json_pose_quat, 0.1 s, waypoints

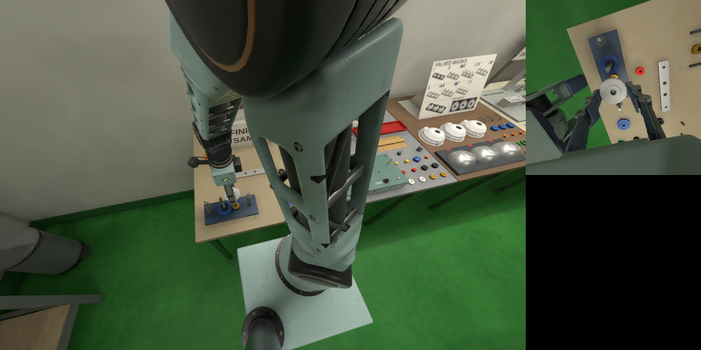R 304 160 151, -2 0 -100, 100 0 -2, 57. Base. Camera -11 119 704, 54 -13 -83, -23 -97 0
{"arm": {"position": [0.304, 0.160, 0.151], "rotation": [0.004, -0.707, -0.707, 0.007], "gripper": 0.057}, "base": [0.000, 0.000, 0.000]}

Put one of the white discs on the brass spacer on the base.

{"arm": {"position": [0.304, 0.160, 0.145], "rotation": [0.001, -0.707, -0.707, 0.005], "gripper": 0.046}}
